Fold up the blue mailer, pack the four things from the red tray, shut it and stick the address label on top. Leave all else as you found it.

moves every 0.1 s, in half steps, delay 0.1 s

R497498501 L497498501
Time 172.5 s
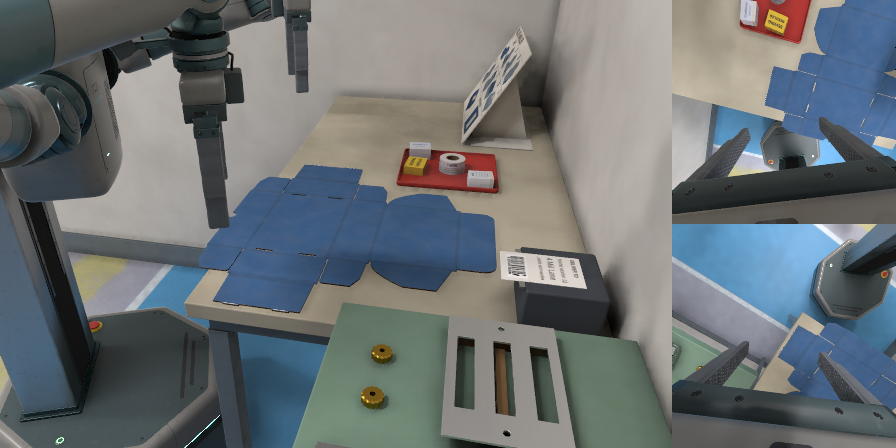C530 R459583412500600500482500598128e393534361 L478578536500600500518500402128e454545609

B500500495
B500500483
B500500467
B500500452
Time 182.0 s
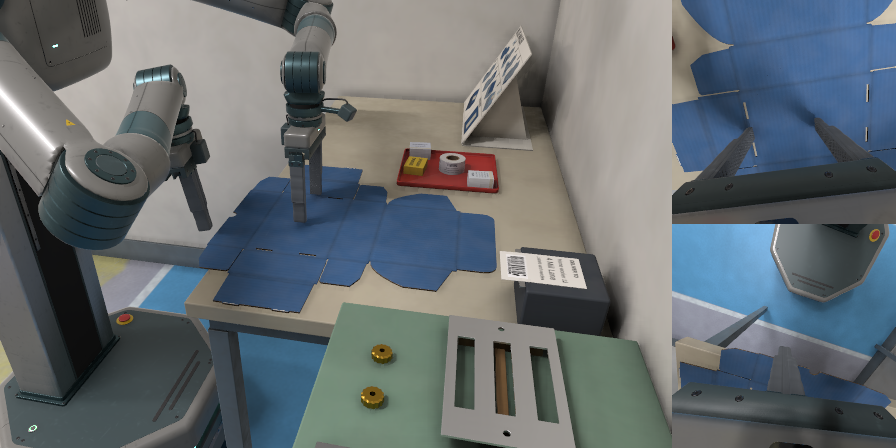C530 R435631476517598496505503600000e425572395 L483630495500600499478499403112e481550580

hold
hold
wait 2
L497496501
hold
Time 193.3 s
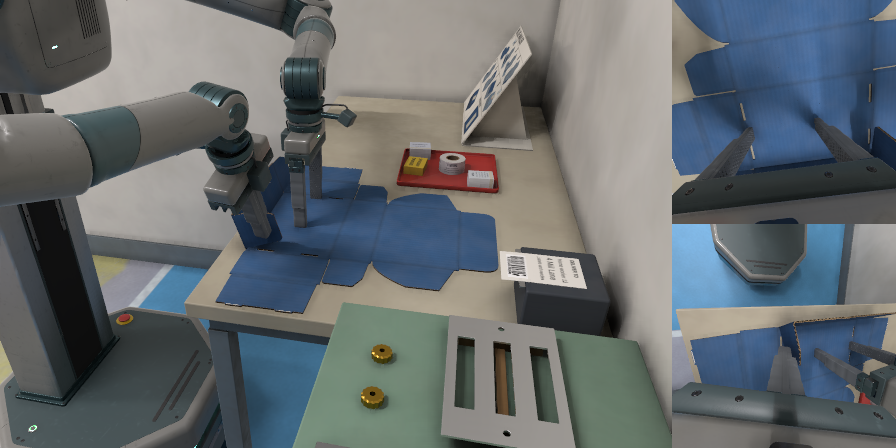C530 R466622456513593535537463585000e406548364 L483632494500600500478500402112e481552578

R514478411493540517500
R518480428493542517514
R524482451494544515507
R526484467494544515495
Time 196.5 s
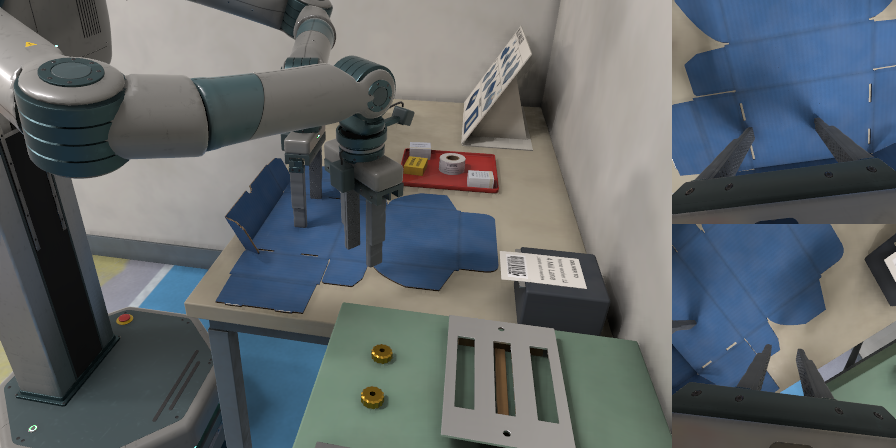C530 R509618431503600507549504413046e433545387 L483632494500600500478500402112e481551578

R542512502499546504500
R543514505499546504506
R543516506499546504500
R543516506499546504504
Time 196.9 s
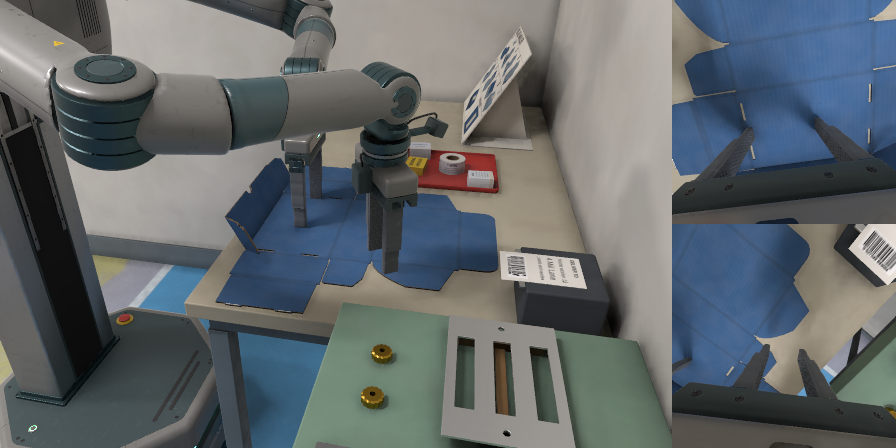C530 R517620431501600506522505403052e439546395 L483632494500600500478500402112e481551578

R546522508499546502500
R551528512499546502504
R553536517499544502500
R551536518497542501500
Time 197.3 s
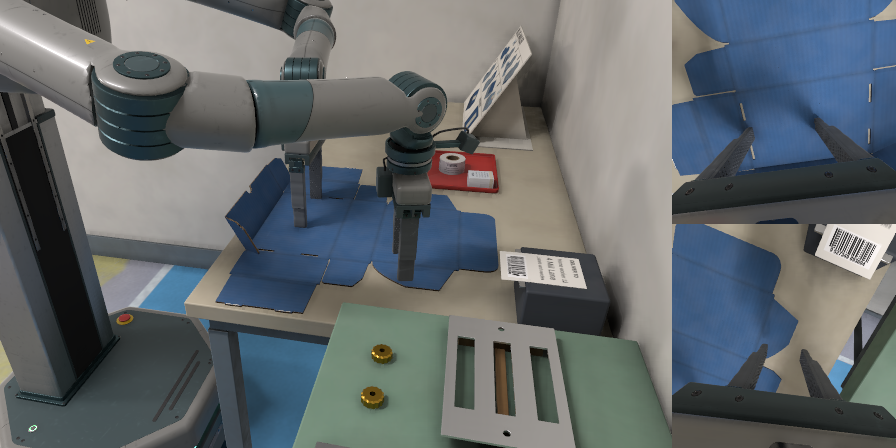C530 R526625433500600506494505400060e445547407 L483632494500600500478500402112e481551578

R533526513498530499500
hold
hold
R500498500
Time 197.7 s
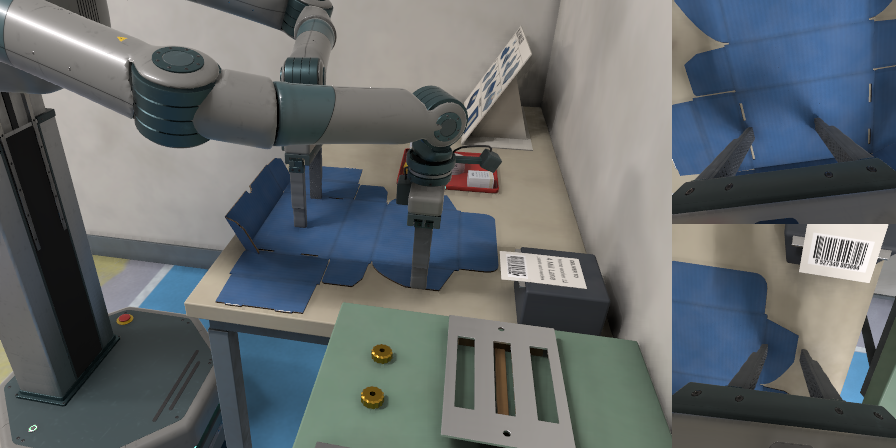C530 R531629435500600505478505403060e449548414 L483632494500600500478500402112e481551578

hold
hold
R500504504
R500512506
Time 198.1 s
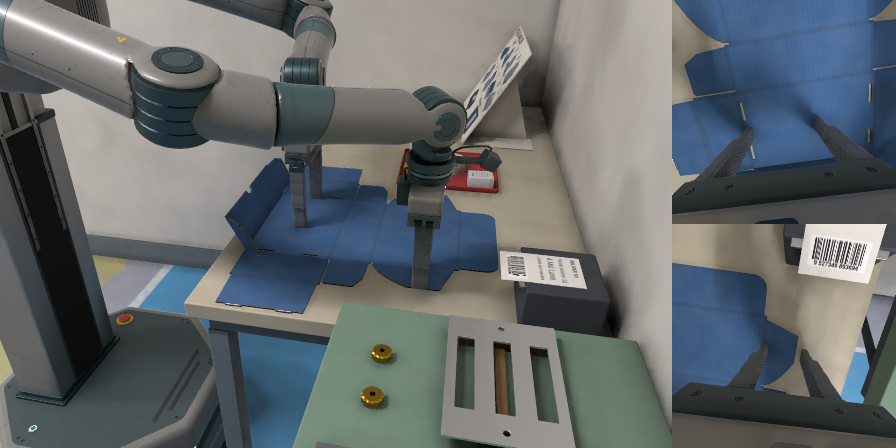C530 R532629435501600505478505403060e449548414 L483632494500600500478500402112e481551578

R499514508
R498512506
R499508504498500499500
hold
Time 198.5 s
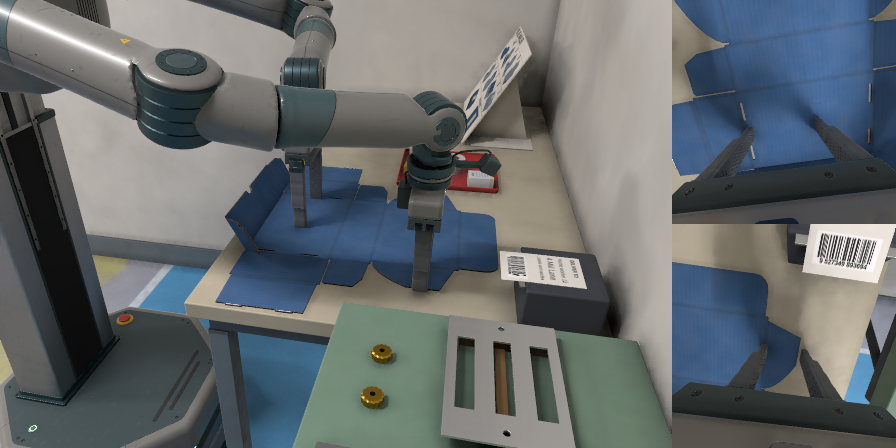C530 R532632436501600505478505403060e449549416 L483632494500600500478500402112e481551578

hold
R497500501
hold
hold
hold
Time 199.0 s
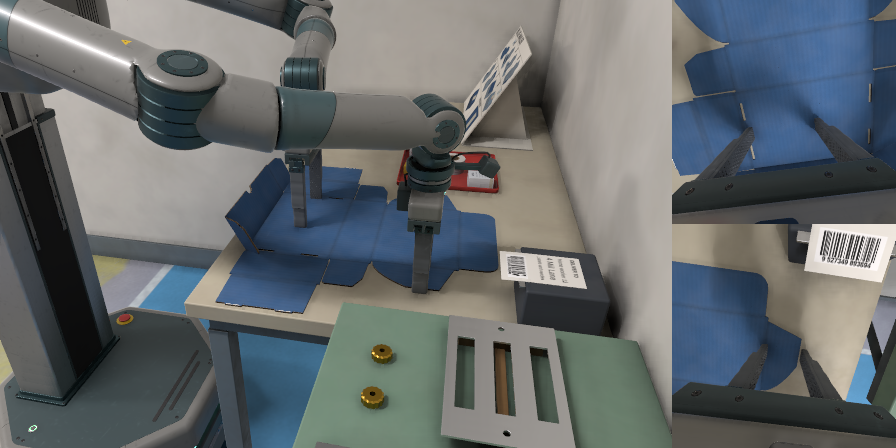C530 R532633436501600504478504403060e449549416 L483632494500600500478500402112e481551578

hold
hold
hold
R496496500
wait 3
R498500499
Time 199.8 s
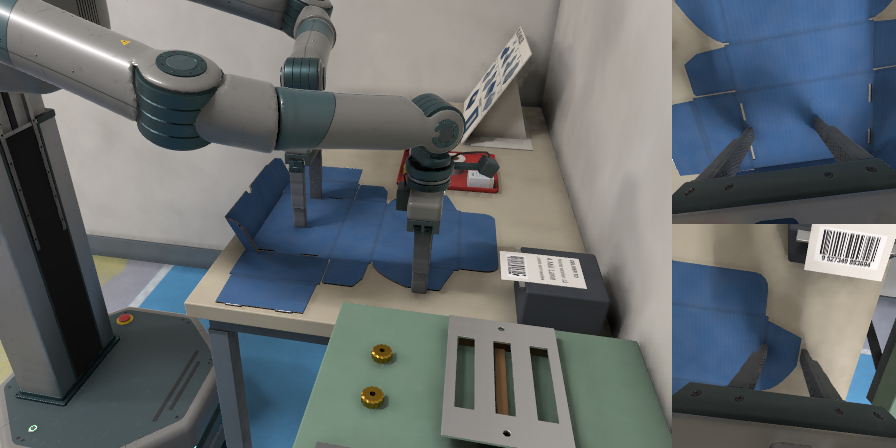C530 R532632436501600504478504403060e449549415 L483632494500600500478500402112e481551578

R499500502
hold
R500500506
R499498508
R500498511
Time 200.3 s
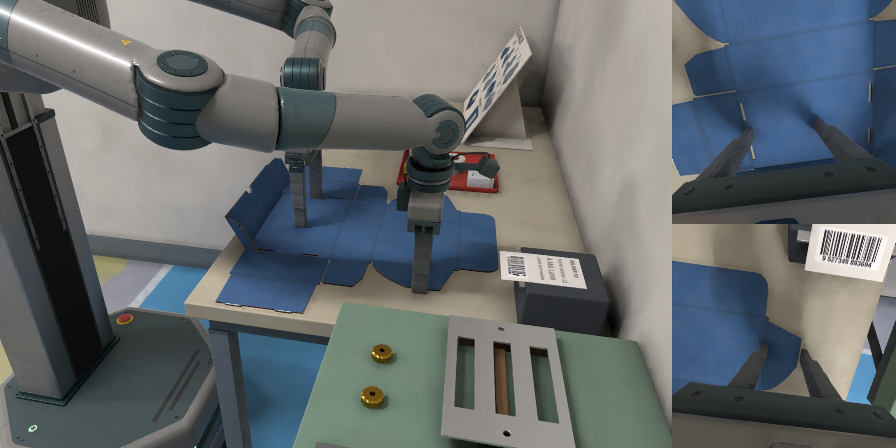C530 R532633436501600504478504403060e449549416 L483632494500600500478500402112e481551578

hold
R500496506
hold
hold
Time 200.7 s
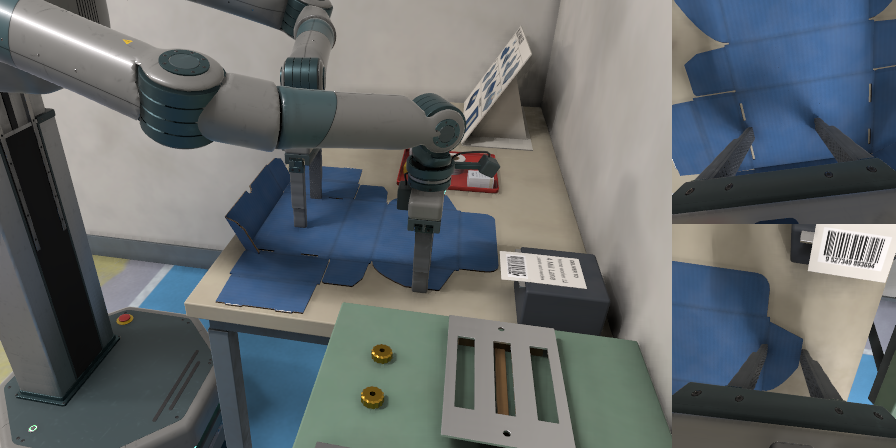C530 R532632437501600504478504403060e449549417 L483632495500600500478500402112e481551578

R498494506
R498488506
R498482506503500499500
R499476508504500500500
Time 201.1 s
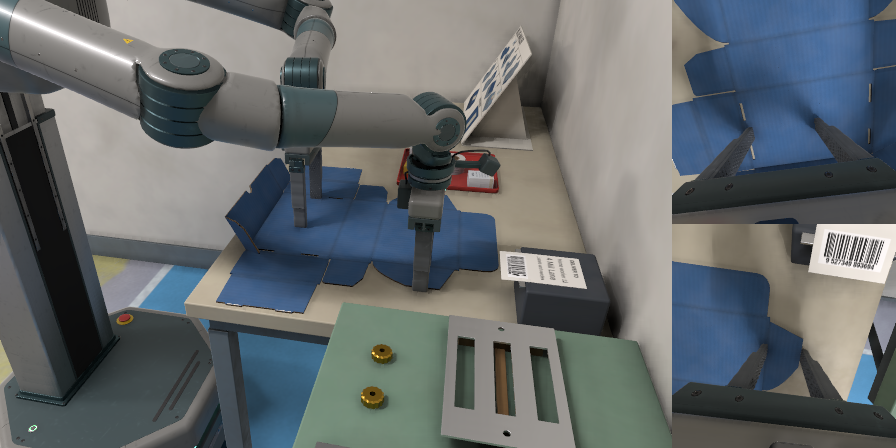C530 R532632437501600504478504403061e449549416 L483632495500600500478500402112e481551578

R500470511509500499500
R501464513512500498500
R501462509514500497500
R501462509519500495500
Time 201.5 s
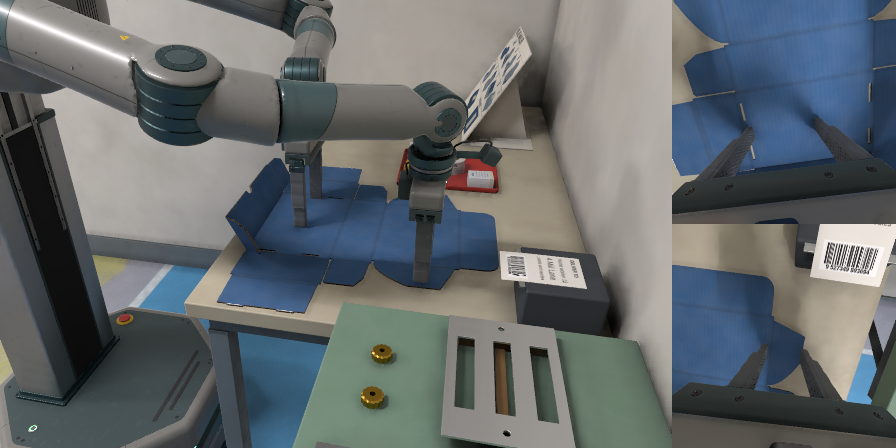C530 R533627439502600508478509403060e449547414 L483632495500600500478500402112e481551578

R501464513524500495500
R502466516526500493500
R503468520528500494500
R502470522526500493500
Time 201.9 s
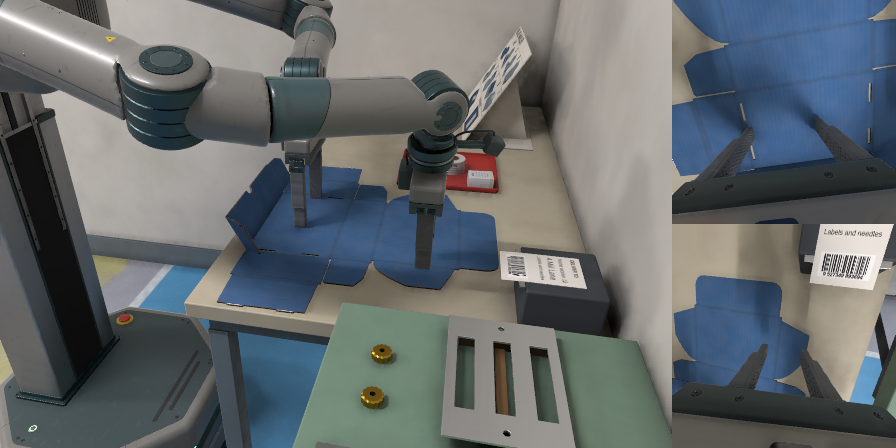C530 R534621441505597522479523405060e446547408 L483632495500600500478500402112e481551578

R500478515519500497500
R498488510510500497500
hold
hold
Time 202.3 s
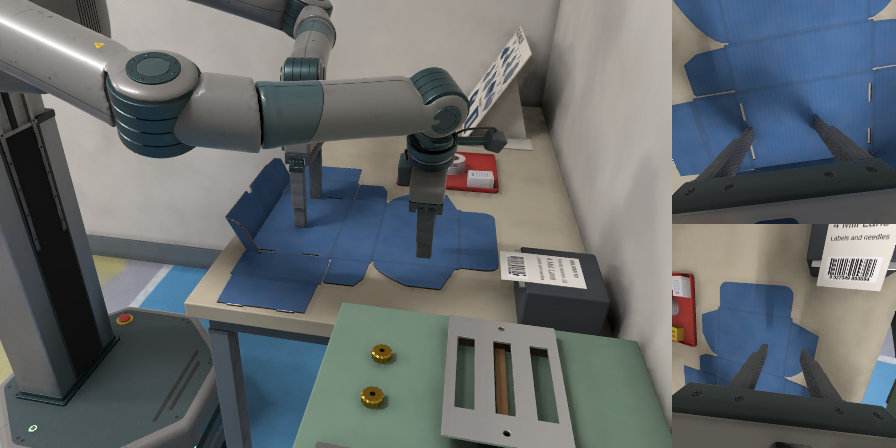C530 R534617443507594532479533408060e445548406 L483632495500600500478500402112e481551578

hold
R495520485488500504500
R495540470476500505500 L499510502
R494552467467500508500 L497512501
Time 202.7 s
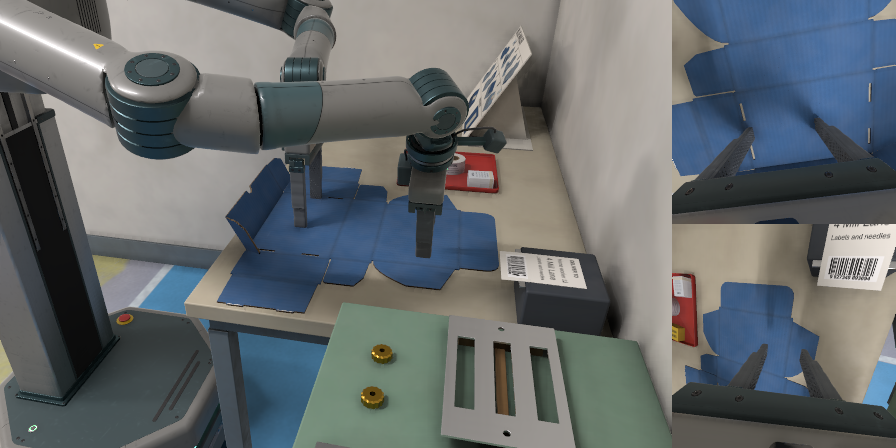C530 R534619442506595529479530407060e446548408 L483632495500600500478500402112e481551578

R492548471465500507500 L497514501
R494544478469500507500
R497538486474500505500 L499516504
R499530493483500504500
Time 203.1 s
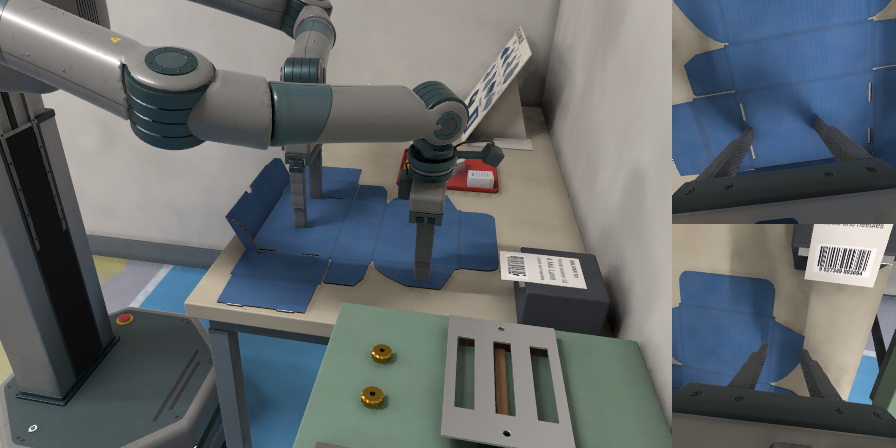C530 R533628437502599510478511403060e449548415 L483632495500600500478500402112e481551578

R499522497488500502500
R499514497
R500510500
hold
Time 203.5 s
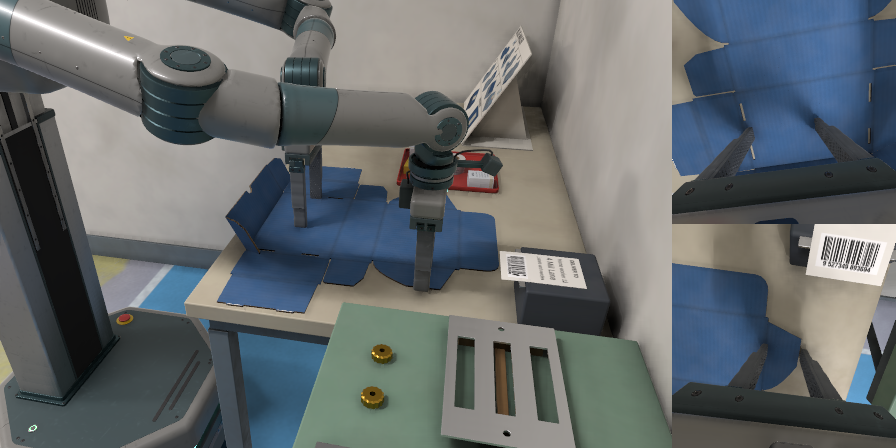C530 R533632436501600504478504403060e450549418 L483632495500600500478500402112e481552578

R499502502
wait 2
R497502501
R499502504
R499502508
R499502513
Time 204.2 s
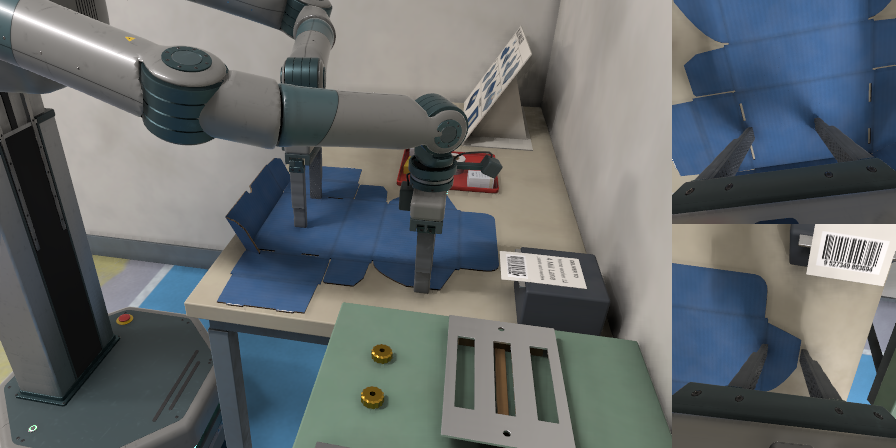C530 R533633436501600504478504403059e450549419 L483632495500600500478500402112e481552578

hold
hold
R499502508
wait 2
R499498508
R500492511
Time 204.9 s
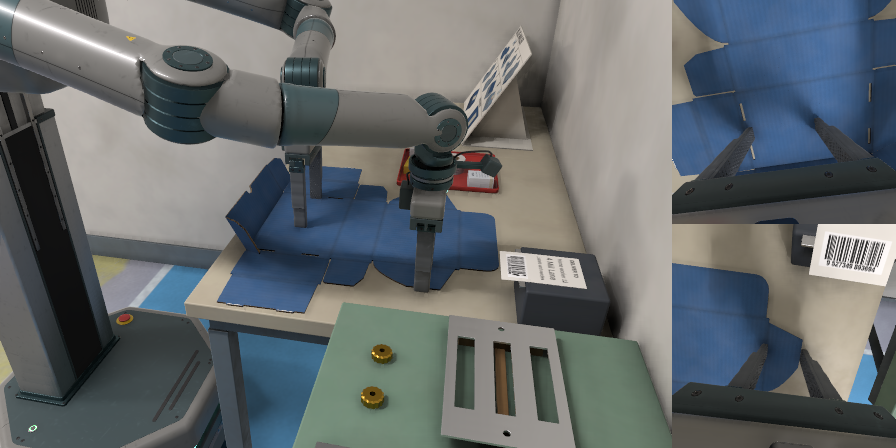C530 R533633437501600503478503403060e450549419 L483632495500600500478500402112e481552578

R500484511503500499500
R499476513507500499500
R500468515512500498500
R501464520516500498500
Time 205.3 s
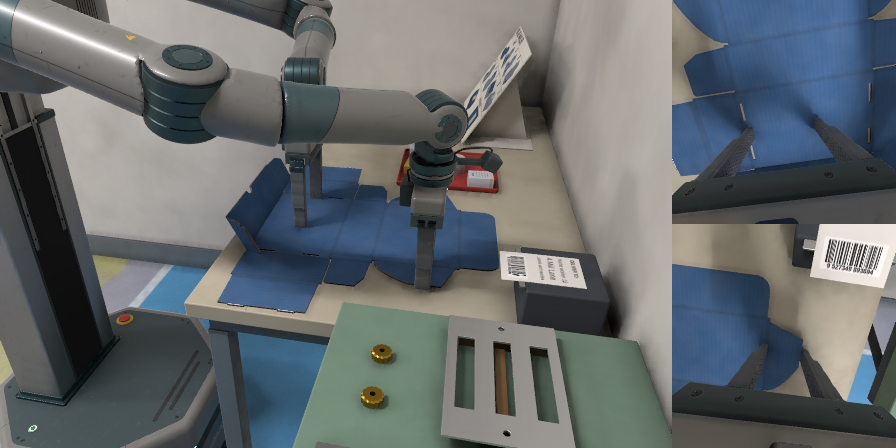C530 R533630437501600505478505403061e450548417 L484632495500600500479500402112e481552578

R502460522521500496500
R503460519524500495500
R504462521529500492500
R505464526531500493500
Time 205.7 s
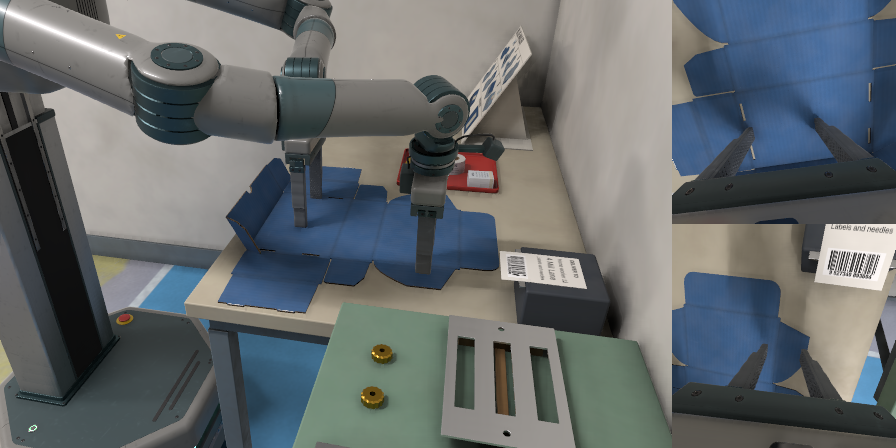C530 R534624441504598517478517404060e448547412 L484632495500600500479500402112e481552578

R505470526533500492500
R505474524533500494500
R502484516524500495500
R501490509
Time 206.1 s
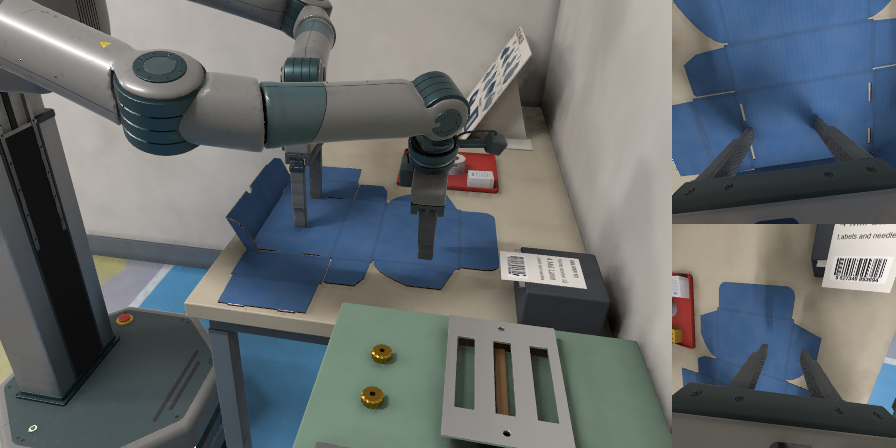C530 R535619446508593536480536409060e446549408 L484632495500600500479500402112e481552578

hold
hold
hold
hold
hold
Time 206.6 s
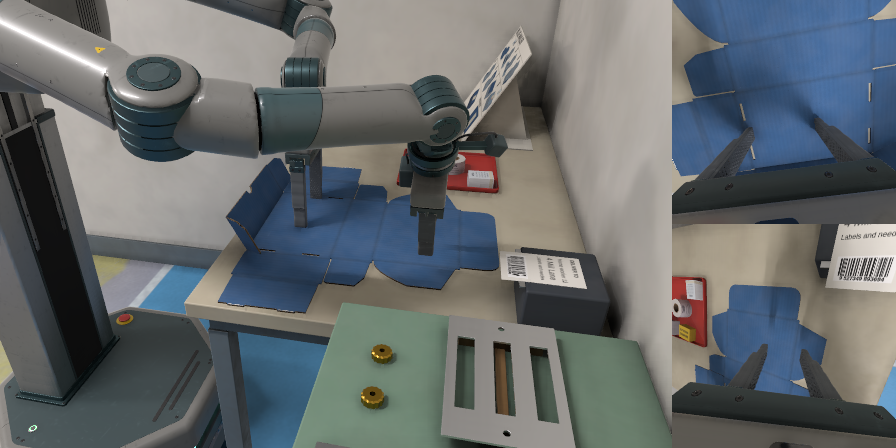C530 R535618446509592538480540410060e445549407 L484632495500600500479500402112e481552578

hold
R499502502
hold
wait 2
R489480489512500498496 L497482503499486497493
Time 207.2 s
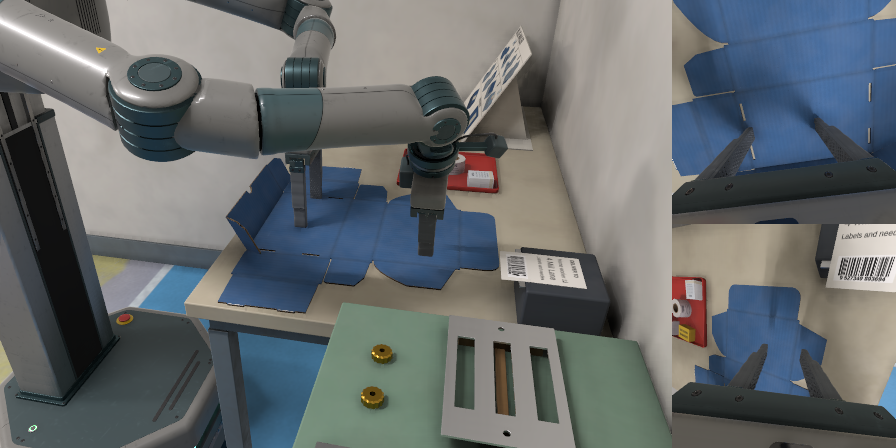C530 R535618446509592538480539410060e445549407 L484632495500600500479500402112e481552578

R481462477521500496491 L497450503498472495485
R474450464530500495500 L496426500496460494500
R471446460533500492495 L491424496497456492491
R471450460533500492500 L486438497494456493500
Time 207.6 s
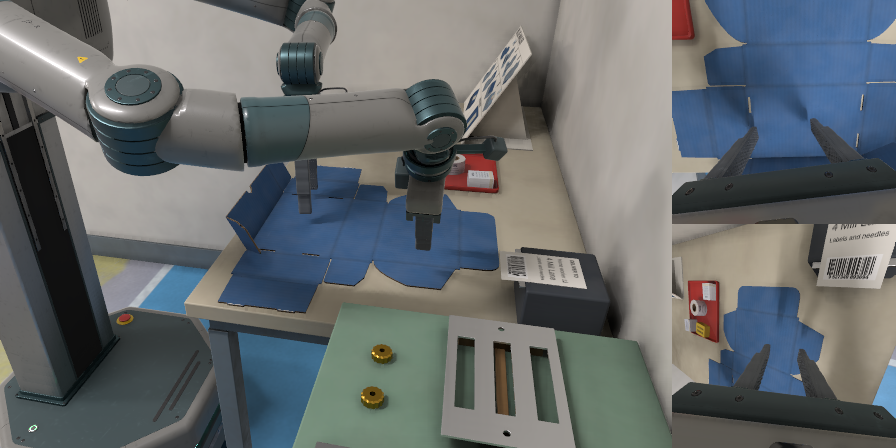C530 R532611441511585552481553417046e439551398 L483623495504600499499499400088e482548580

R473456459533500492496 L483448493492456493492
R473464459533500492500 L478454491492456493500
R474468457533500492495 L471458491493456491492
R471472454535500493500 L464462488493458491500
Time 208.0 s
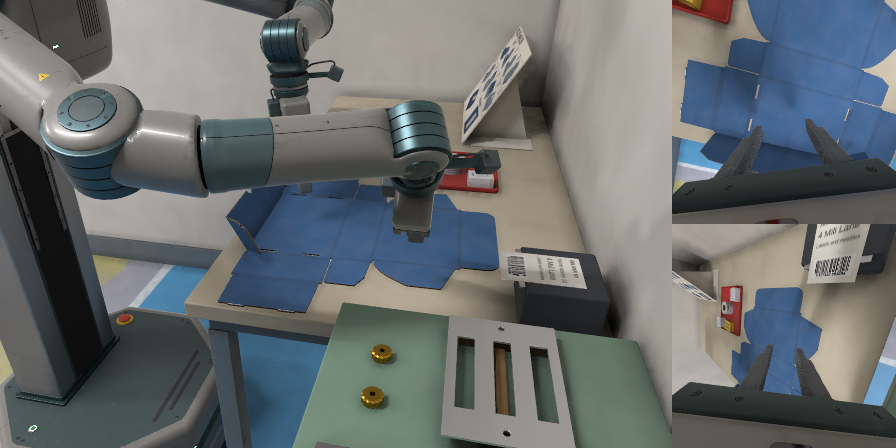C530 R528605433515572568484569430037e432554389 L480614493509599496526494404072e482546580

R470472451536500491495 L460466486492458493492
R469478449536500491500 L458472485492456493500
R469480453535500493500 L457476485492456493492
R478488469524500495500 L457482485492456493500
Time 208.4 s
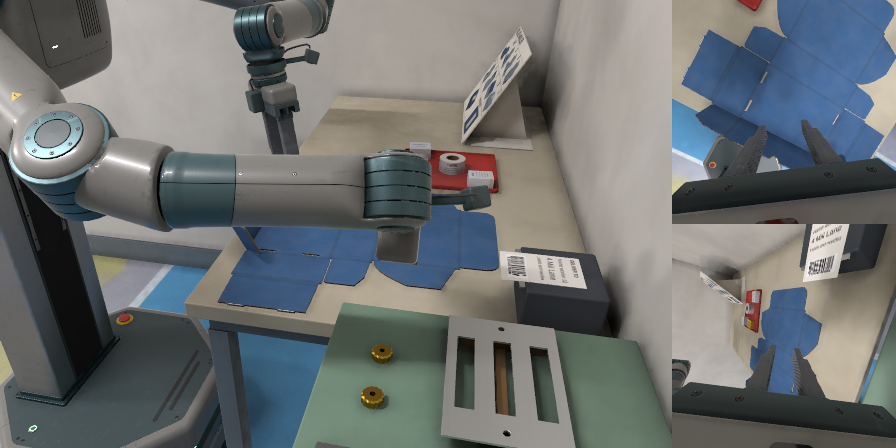C530 R523601424519555582488584447032e426558385 L473609490516599495550487414056e482547576

R488492487512500496500 L457488485492456493495
L457494485490458492500e499506461
L457498483487458490496e501494460
L454502481486460488500e502484458
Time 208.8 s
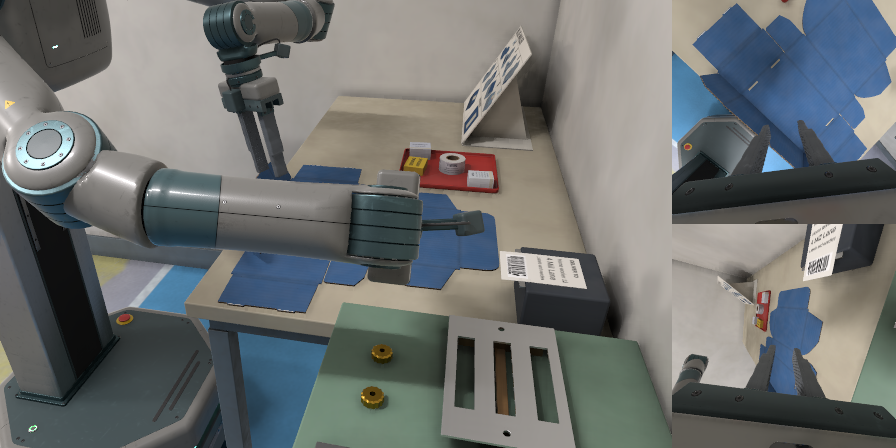C530 R522600422519550585489587451032e426559385 L465608487522597494569480431047e482549569

L451502478485460490495e501484451
L448504479483460489500e501484444
L449506482483460489496e499488439
L454506481483460489500e495488438
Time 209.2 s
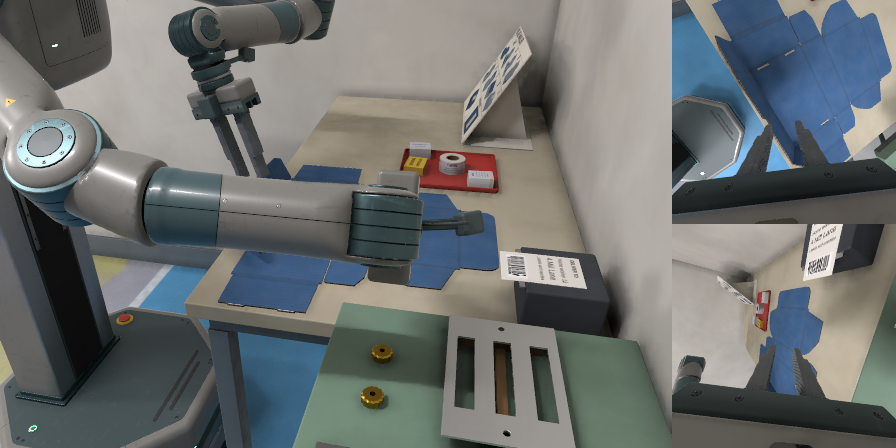C530 R522600422519550584489587451032e426559385 L457609483531595491582468452038e482546559

L462506482485460490496e493486437
L471508486485460490500e493484443
L481512493487464490500e495482453
L493518497490476494500e500474468
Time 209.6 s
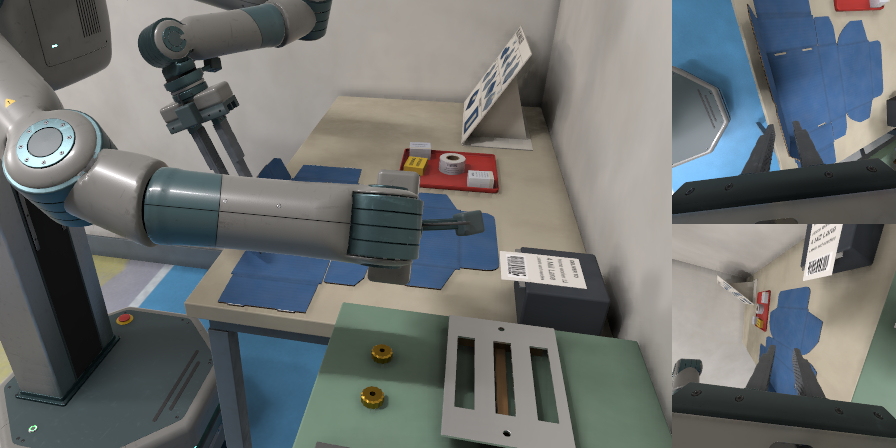C530 R522600422519550584489587451032e426558385 L451610480540591491588459476034e481543549

L503528499e503470482
L513540499
L522550498500500500496
L530562499
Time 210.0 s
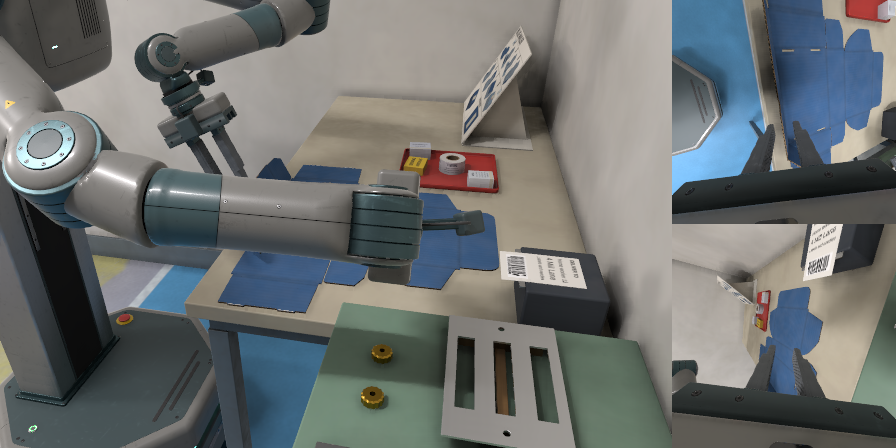C530 R522600422519550584489587451032e426559385 L453617479542591492589458482029e481541547

L533564498
L524546499
hold
hold
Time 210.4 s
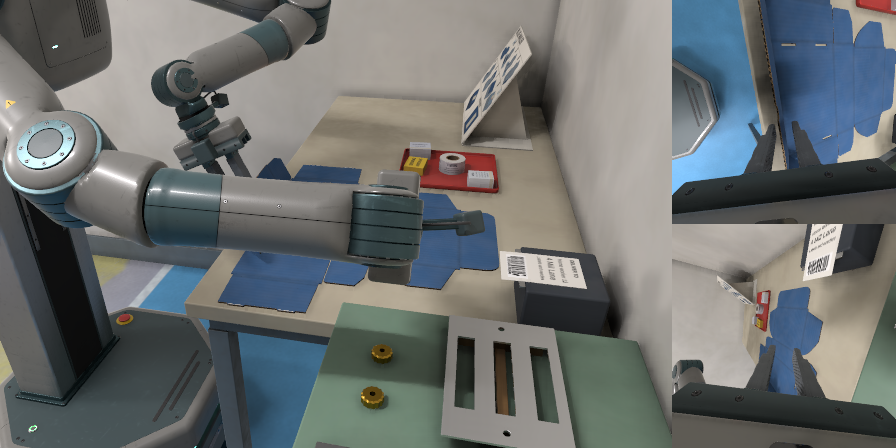C530 R522600422519550584489587451032e426559385 L458626479541591492589458481030e481546549

L499498502
L499498502
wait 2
R497496503
R496494505
hold
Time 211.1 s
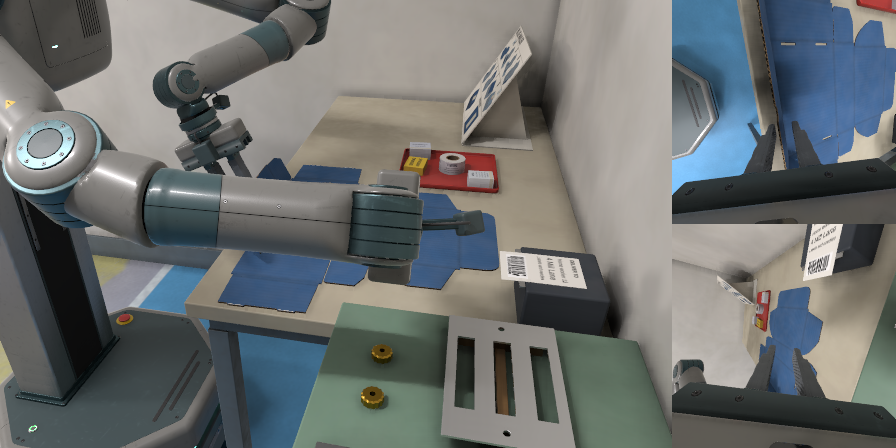C530 R522600422519550584489587451032e425559385 L458626479541591491589458481030e481546550

hold
hold
L499498502500500500470
hold
hold
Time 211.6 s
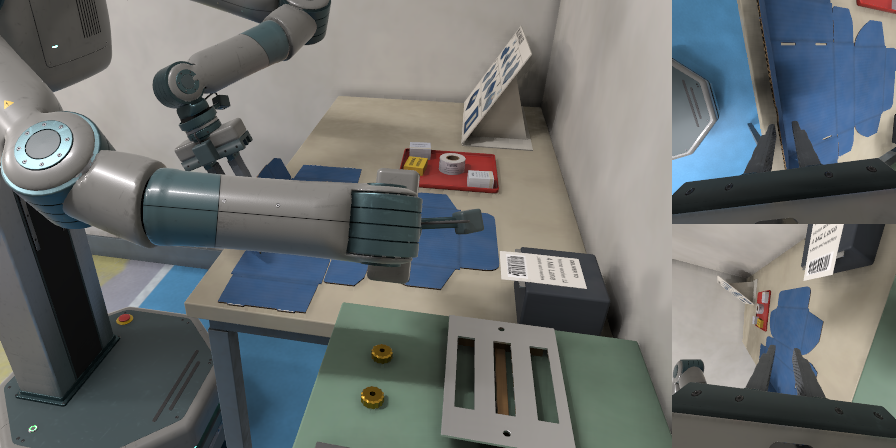C530 R522600422519550584489587451032e425559385 L458626479541591491589458481010e481545550

hold
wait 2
L493488506496500500500
L488476508488500502500
L483468510486500503500
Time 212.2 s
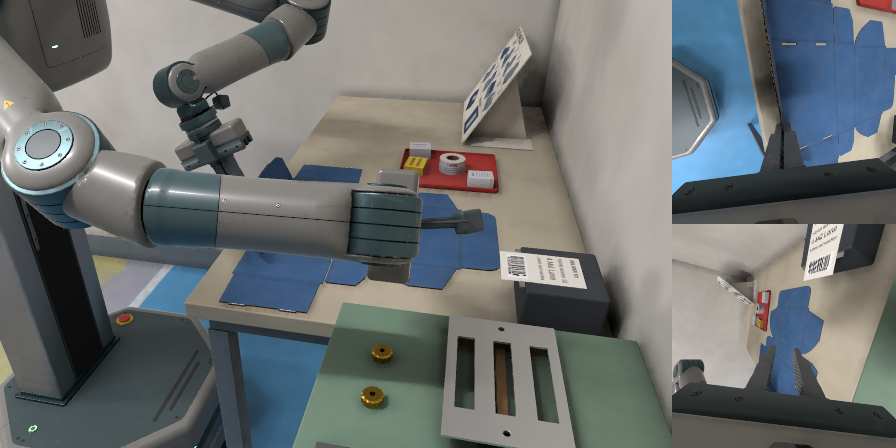C530 R522600422519550584489587451032e425559385 L458625479541591490589458482003e481545551

L481466510483500504500
L483464510483500504500
L483464510483500504500e508488538
L482466512483500504500
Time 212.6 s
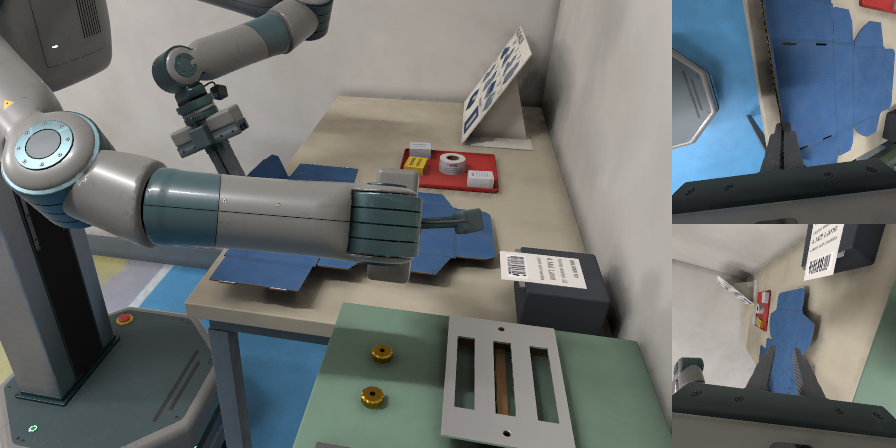C530 R522600423519550584489587451032e425559385 L455619480539590482590458486003e482544557

L481468514483500504500
L482468517483498504500
L484468517485498505500
L488478513
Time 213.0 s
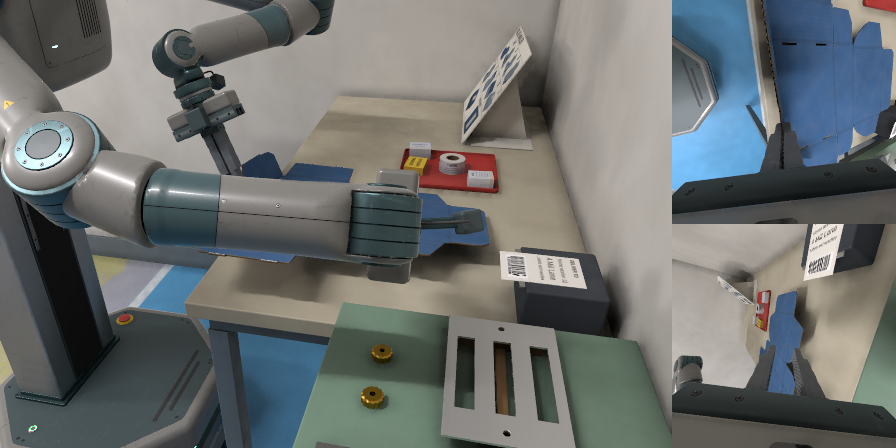C530 R522600422519550584489587451032e425559385 L452613483537589473591459490003e483543564

L493488506493500501500
hold
hold
hold
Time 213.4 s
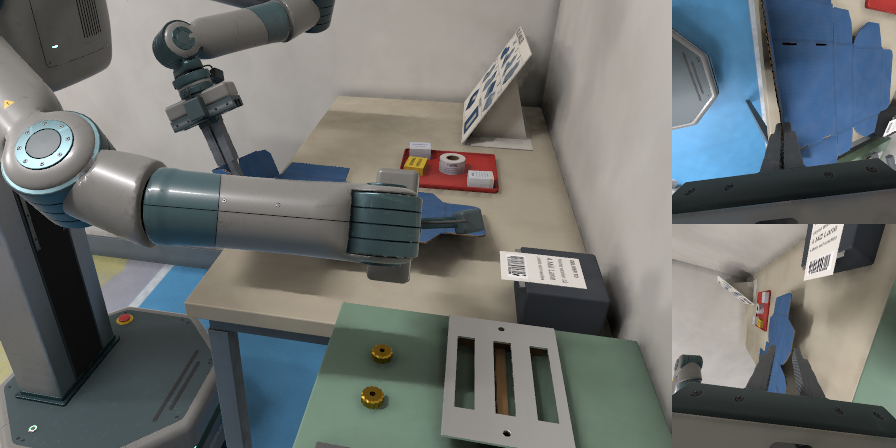C530 R522600422519550584489587451032e425559385 L451611484537588470591459492003e483543565

hold
hold
hold
L499500504
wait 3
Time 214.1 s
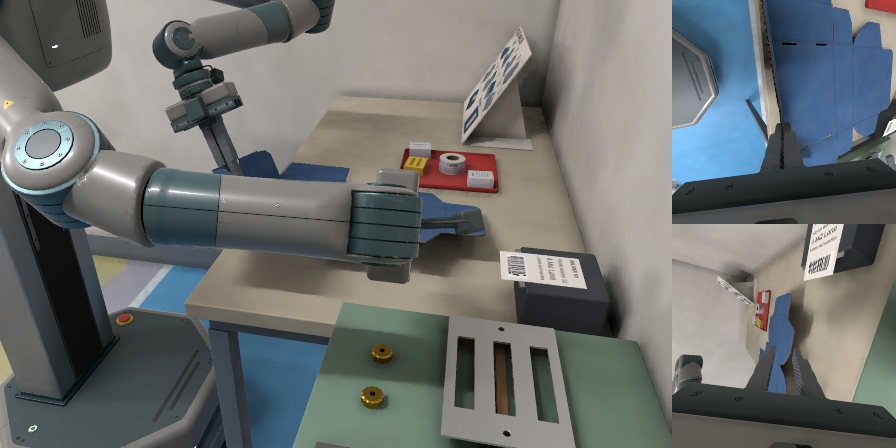C530 R522600422519550584489587451032e425559385 L451612484537588470591459491003e483543566

R487510521499500502503
R478522539500500504506
R473530552
R475530552501498503500
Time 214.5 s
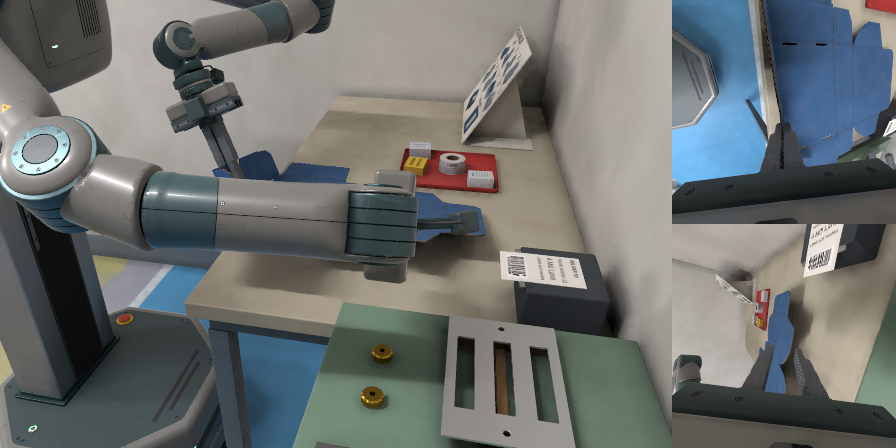C530 R520602426519550584488586451038e422562384 L451612484537588470591459491003e483543566

R482528549501498503500
R490528546
R499524545
R502524544500500500505
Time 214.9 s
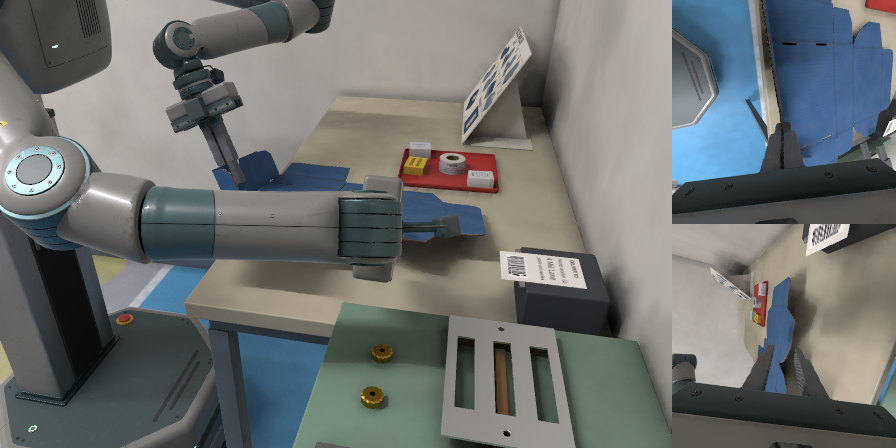C530 R517608434517550585487586452038e421567385 L451612484537588470591459491003e483543566

R506520543
R509518542500500500500
R510518539500500500497
R509516536500500500484
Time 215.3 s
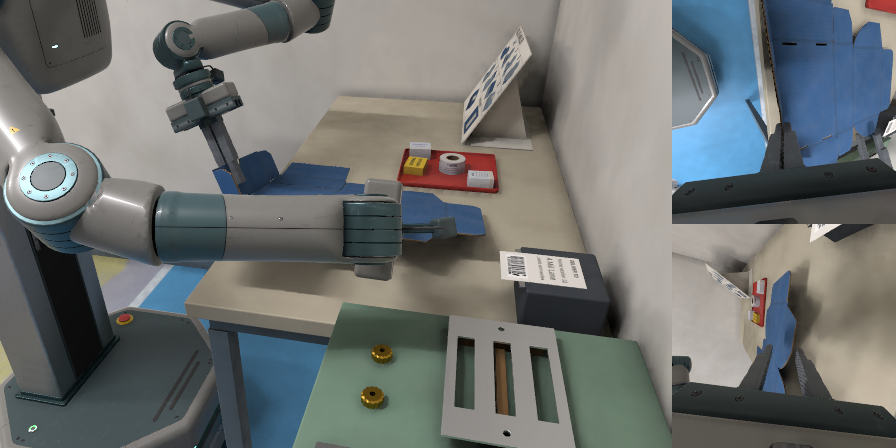C530 R519612441517550585487587452043e422569389 L451612484537588470591459491003e483543566

R504510527
R500500515500500500486
hold
R499492504500500500487
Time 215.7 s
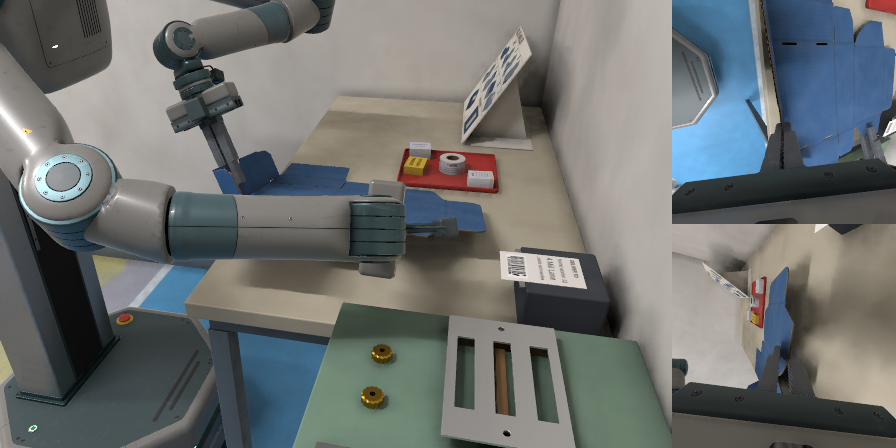C530 R520614445517550585487587452013e423570391 L451612484537588470591459492003e483543566

R499492504
R497492503
hold
R497496503
